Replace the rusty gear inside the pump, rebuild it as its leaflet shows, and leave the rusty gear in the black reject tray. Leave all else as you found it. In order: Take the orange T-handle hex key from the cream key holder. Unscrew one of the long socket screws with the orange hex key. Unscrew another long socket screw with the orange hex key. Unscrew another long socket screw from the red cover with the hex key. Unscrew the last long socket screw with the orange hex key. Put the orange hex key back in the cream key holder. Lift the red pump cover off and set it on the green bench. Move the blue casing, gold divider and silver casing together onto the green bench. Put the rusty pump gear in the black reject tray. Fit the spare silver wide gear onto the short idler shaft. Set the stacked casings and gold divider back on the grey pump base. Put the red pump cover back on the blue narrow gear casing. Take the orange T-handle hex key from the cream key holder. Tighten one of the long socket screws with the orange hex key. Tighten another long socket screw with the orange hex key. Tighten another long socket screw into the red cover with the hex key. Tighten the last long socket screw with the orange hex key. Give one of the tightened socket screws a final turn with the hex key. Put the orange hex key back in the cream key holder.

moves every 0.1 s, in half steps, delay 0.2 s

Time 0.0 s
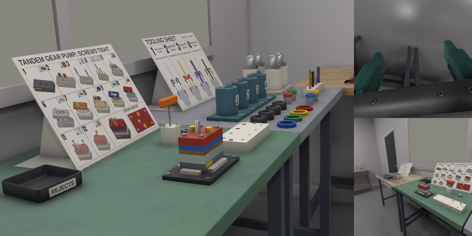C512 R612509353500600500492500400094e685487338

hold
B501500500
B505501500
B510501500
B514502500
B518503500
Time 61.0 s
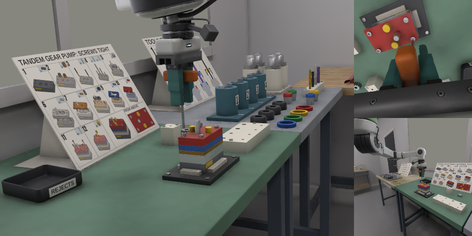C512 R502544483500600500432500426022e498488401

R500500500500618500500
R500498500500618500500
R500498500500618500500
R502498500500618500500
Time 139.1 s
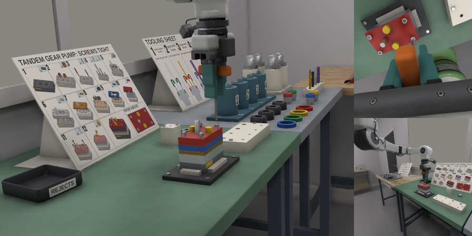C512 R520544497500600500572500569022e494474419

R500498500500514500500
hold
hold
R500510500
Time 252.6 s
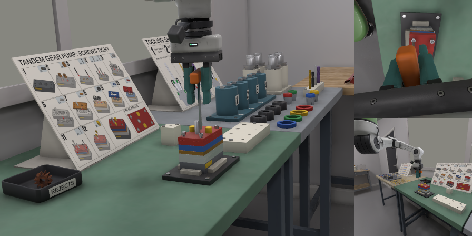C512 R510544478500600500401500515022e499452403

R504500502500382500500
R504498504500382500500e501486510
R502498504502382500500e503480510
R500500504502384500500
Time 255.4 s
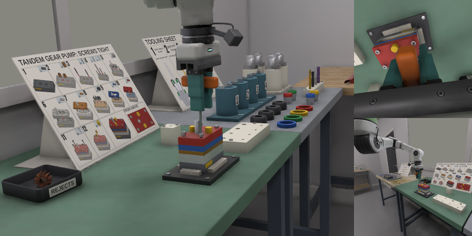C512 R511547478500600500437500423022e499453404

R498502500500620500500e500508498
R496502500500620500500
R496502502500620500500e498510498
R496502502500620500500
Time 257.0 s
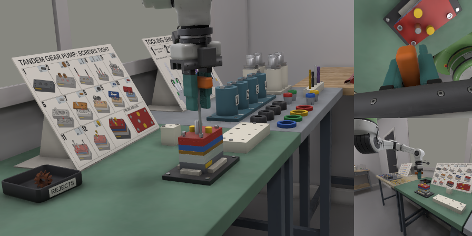C512 R510547480499600500588500547022e498459403

R502490500500492498500e502490500
R500486500500460498500e502486500
R500486500500436500500e502488500
R496490498500412500500e504484500
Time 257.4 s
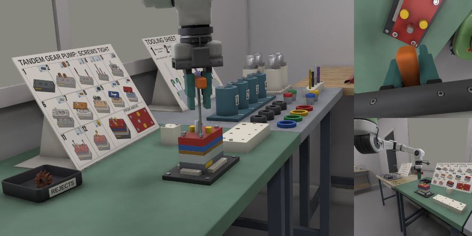C512 R510546480500600500597500524022e498459403

R496492496500394500500e504484498
R498494496500386500500e502490498
R500496496500382500500
R500500496500382500500e502490500
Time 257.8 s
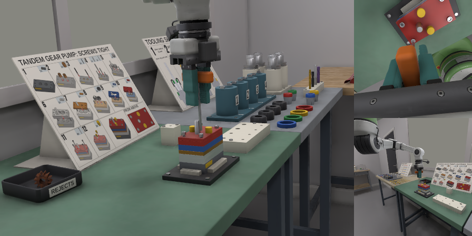C512 R510544479500600500560500580022e499456403

R500500496500384500500
R502498496500384500500e504484502
R501498494500382500500
R504498496500382500500e504482504
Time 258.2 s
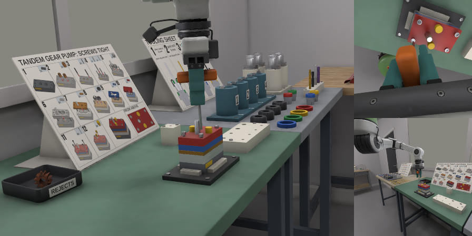C512 R510544479500600500478500598022e499454403

R504498498500384500500
R504500500500384500500e503482508
R504500500500382500500
R506498499500382500500e501488508
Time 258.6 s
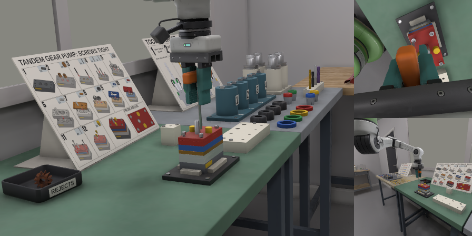C512 R510544478500600500411500546022e500450403

R506498499500382500500e501486508
R504500502500384500500e503480512
R504500504500384498500
R502498504500382500500e503482512
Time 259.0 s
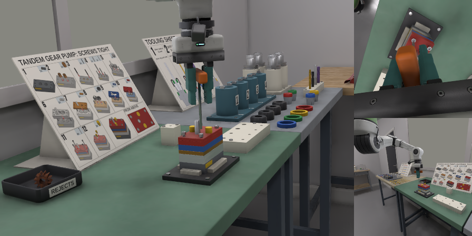C512 R511544478500600500404500471022e500448405

R502498504500382500500
R502500504500386500500e498502502
R500500504502388500500
R500498504500386500500
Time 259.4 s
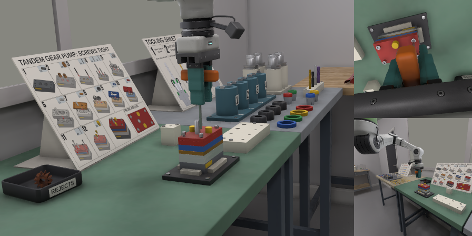C512 R512544478500600500470500405022e500445407

R500498504500386500500
R498500504500400500500e496514496
R498500502500420500500
R500500500500454500500
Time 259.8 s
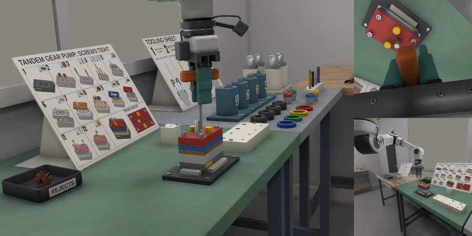C512 R512544479500600500542500409022e500445408

R500498502500484502500
R500498500
R500498500500500500500
R502500500
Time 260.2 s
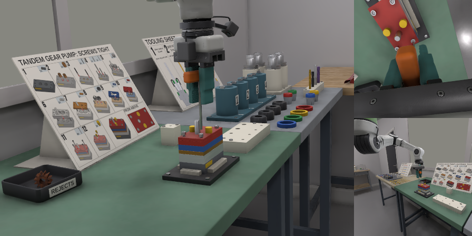C512 R511544480500600500573500431022e500447407

R502508500
R500518500
R500516500
R500512500500502500500
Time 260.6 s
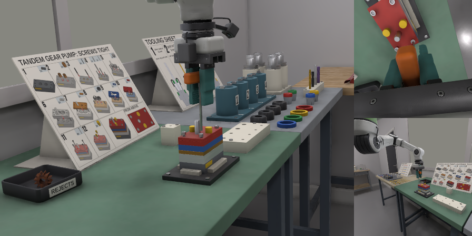C512 R511545480500600500573500431022e500447408

R502506500500526500500
R502502498500556500500
R504502496500586498500e499512490
R502502496500608498500
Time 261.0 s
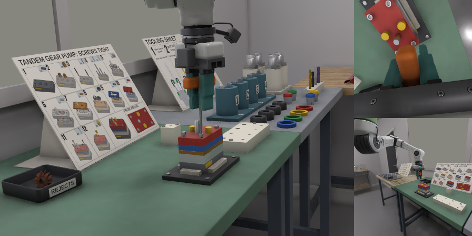C512 R511547479499600500558500418022e499450408

R502502496500618500500e499512490
R502502496500620500500
R500502496500620500500e499512492
R500502496500622500500
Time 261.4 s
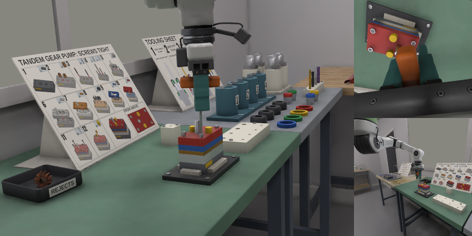C512 R512547479500600500489500401022e499452406

R498502496500622500500e501508492
R498502496500620500500
R496502498500620500500e500510496
R496502498500620500500
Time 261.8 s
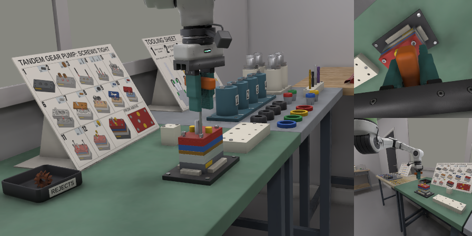C512 R511547478500600500416500446022e499454404

R496502500498620500500e498508498
R496502502500620500500
R496502502500620500500e500506500
R498502502500620500500
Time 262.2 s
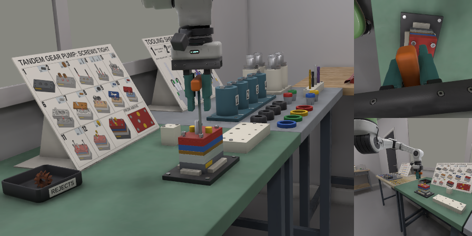C512 R510547478500600500409500541022e498456403

R498502504500620500500e498508500
R498502504500620498500
R500502504500620498500e498510500
R502502504500620500500
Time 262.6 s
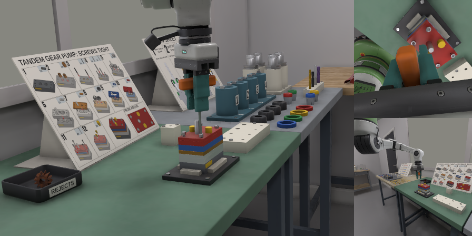C512 R509547478500600500464500593022e498457403

R503502506500618500500e498504500
R502502504500618498500
R504502504500620498500e498508500
R504502504500618500500
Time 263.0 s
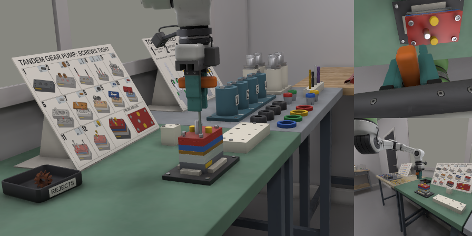C512 R509547479499600500549501587022e498459403

R506502501500602500500e498506504
R504502502500580498500
R502496500500538498500
R502490500500496498500
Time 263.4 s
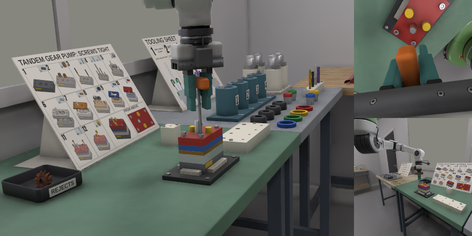C512 R510547480499600500598501519022e498460404

R500486500500462500500e504484498
R500488500500440500500e502486500
R498490498500414500500e502490498
R496490496500394500500e504484498
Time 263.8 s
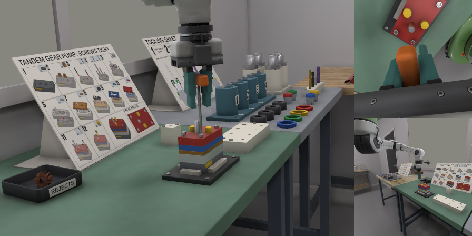C512 R510546480500600500594500533022e498459403

R496494496500386500500e504486498
R498496496500384500500
R500498496500384500500e502490498
R500500496500384500500
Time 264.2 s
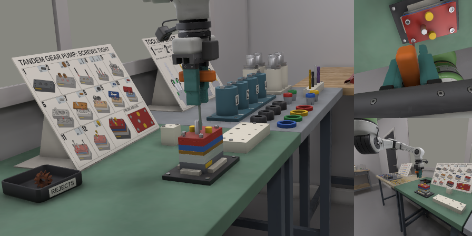C512 R509544479500600500544500590022e499456403

R502498496500382500500e504482502
R501500494500382500500
R504498496500382500500e502488502
R504500498500382500500e502484504
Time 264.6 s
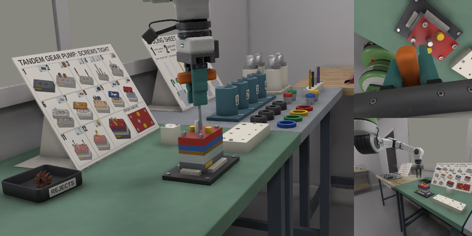C512 R509544478500600500460500592022e499454403

R504500498500384500500
R504500498500384500500e503486506
R506498499500382500500
R506498501500382500500e501486510
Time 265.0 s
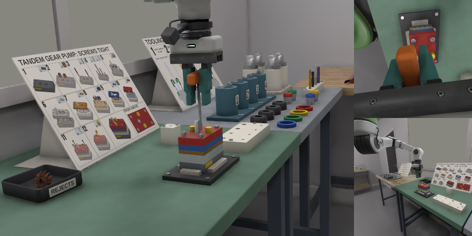C512 R510544478500600500404500529022e500451403

R504498502500384500500e503482512
R504498504500384500500
R504500504500382500500e501486512
R502500504500382500500e501482512
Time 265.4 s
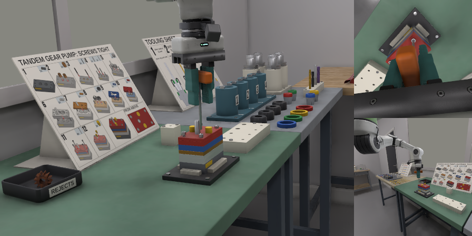C512 R511544478500600500416500445022e500448405

R502498504502384500500
R502500504502388500500e500500500
R500500504500386500500e496512498
R498498504500386500500
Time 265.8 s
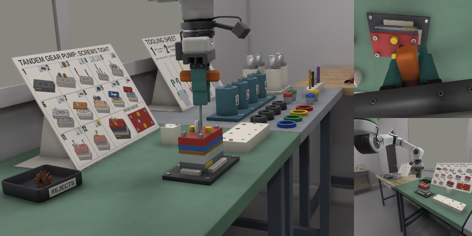C512 R512544479500600500498500400022e500445407

R498498504500398500500e496516496
R500500502500418500500
R498500502500450500500
hold
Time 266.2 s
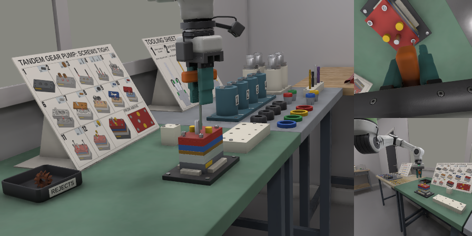C512 R511544479500600500566500425022e500448407

hold
R502508500500500500500
R502518500
R500518500
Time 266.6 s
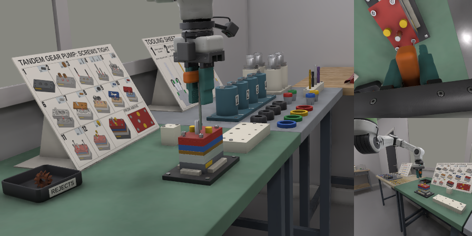C512 R511544480500600500572500430022e499448407

R500510500500504500500
R502504498500528500500
R502502498500560500500
R504502496500590498500e499510490
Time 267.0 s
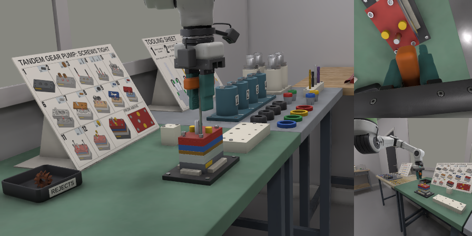C512 R511547480500600500569500428022e499450408

R504502496500608498500
R502502496500618500500e499512492
R502502496500620500500
R500502496500620500500e501508492
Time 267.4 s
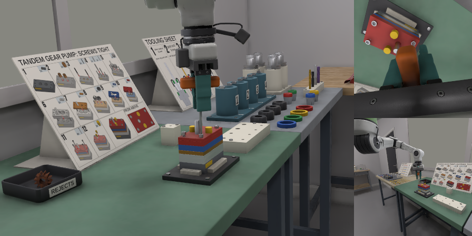C512 R512547479500600500509500400022e499452406

R500502496500620498500
R498502496500620498500e501506494
R498502496500622500500
R498502498500622500500e500508496
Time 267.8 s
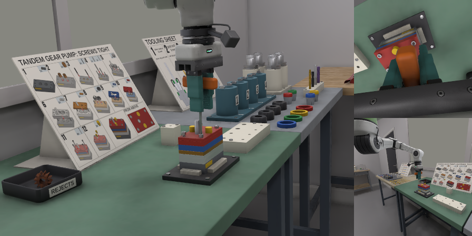C512 R511547478500600500428500430022e499454404

R496502500500620500500
R496502500500620500500e498512500
R496502500500620500500
R496502502500620500500e498510500
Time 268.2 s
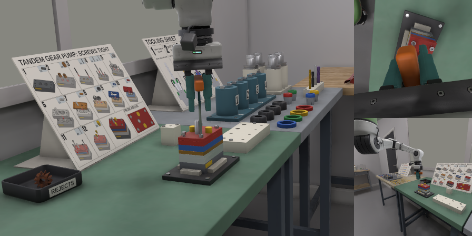C512 R510547478500600500401500512022e499456403

R498502504500618500500e500504498
R498502504500618500500
R498502504500620500500e498510500
R500502504500620498500
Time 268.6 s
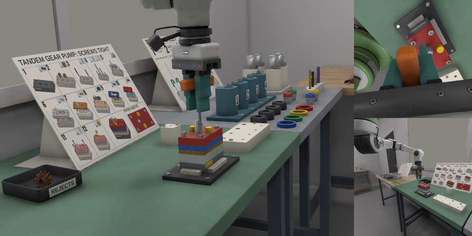C512 R509547478499600500446500584022e498457403

R502502504500620498500e498506502
R502502504500620500500
R504502504500618500500e498508504
R504502504500618498500e498506502
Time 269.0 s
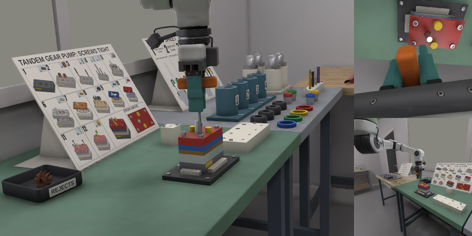C512 R509547479499600500542500591022e498459403

R504502504500616498500
R506502501500600498500e500504500
R504500502500576500500
R504496500500534500500
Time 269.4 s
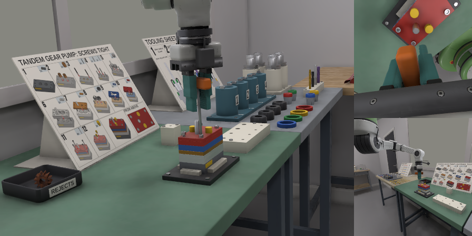C512 R510547480500600500592500538022e498460403

R502490500500494498500
R500486500500460498500
R498486500500436500500e502484500
R496490498500412500500e502484500
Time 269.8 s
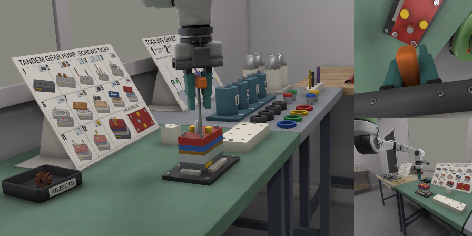C512 R510546480500600500597500523022e498460403

R498490496500394500500e502488500
R498494496500386500500e502490498
R498498496500384500500e504486500
R497500494500382500500
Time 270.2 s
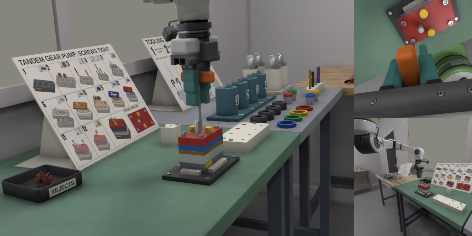C512 R510544479500600500561500579022e498457403

R499498494500382500500e504488498
R502498496500384500500
R504500496500384500500e502486502
R504500496500382500500
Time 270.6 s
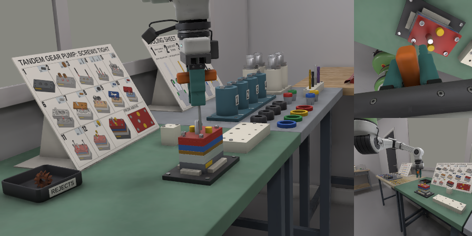C512 R509544478500600500468500595022e499454402

R504498498500382500500e502484504
R504498498500382500500
R506498499500384500500e501488506
R506500499500384500500e501486508
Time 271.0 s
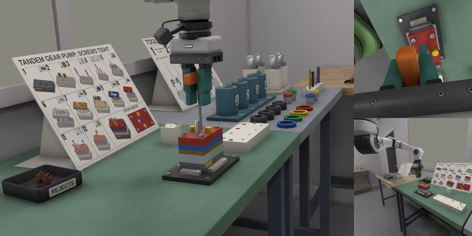C512 R510544478500600500411500546022e499452403

R504500502500382500500
R504500502500382500500e503484510
R504498504500384500500
R504498504500384500500e501484512
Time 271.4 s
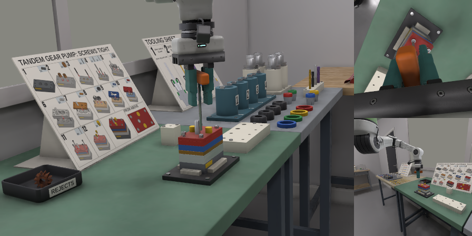C512 R511544478500600500407500462022e500450404

R502498502502382500500e503482510
R502500504502382500500
R503500506500382500500
R501498506500382500500e498506502
